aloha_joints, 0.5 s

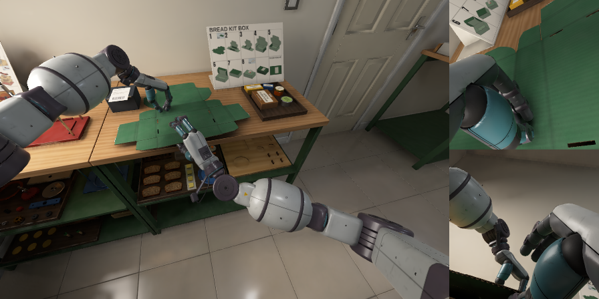R joints 57 35 -57 115 -84 -37 120, 714 40 910, 85 50 -19, 21 1 98, 63, tips 21 16 153, 29 99 155, 6 100 154. L joints 110 24 -74 52 100 -65 -45, 964 103 873, -1 0 -100, -41 91 0, 5, tips 21 -45 153, 30 -71 154, 6 -70 154. Torso joints 369. Base. Camera 232 -18 1319, 67 -16 -73, -23 -97 0
[1.921, 0.426, -1.293, 0.907, 1.753, -1.130, -0.793, 0.04, 0.021, -0.045, 0.153, 0.030, -0.071, 0.154, 0.006, -0.070, 0.154, 0.990, 0.611, -0.989, 2.003, -1.462, -0.647, 2.095, 0.53, 0.021, 0.016, 0.153, 0.029, 0.099, 0.155, 0.006, 0.100, 0.154, 0.369, 0.000, 0.000, 0.000]

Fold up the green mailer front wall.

[1.914, 0.426, -1.292, 0.903, 1.754, -1.124, -0.800, 0.04, 0.022, -0.045, 0.153, 0.030, -0.071, 0.155, 0.006, -0.071, 0.155, 1.007, 0.601, -0.975, 1.993, -1.413, -0.630, 2.065, 0.52, 0.021, 0.017, 0.153, 0.030, 0.099, 0.155, 0.006, 0.100, 0.154, 0.369, 0.000, 0.000, 0.000]
